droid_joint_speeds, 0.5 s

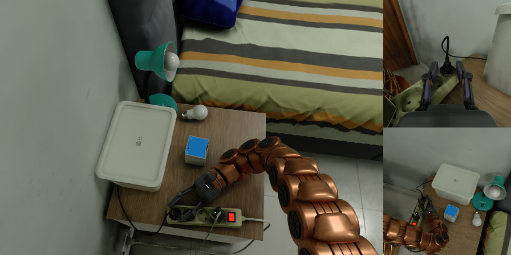R joints -4 32 -3 11 60 36 32, 444 335 49, -72 70 -4, 70 72 3, 41. Torso joints 354. Camera 336 278 860, 42 6 -90, 14 -99 0

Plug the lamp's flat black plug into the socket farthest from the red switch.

[-0.01, -0.04, -0.01, 0.04, 0.02, -0.01, -0.03, 0.84, 0.000]
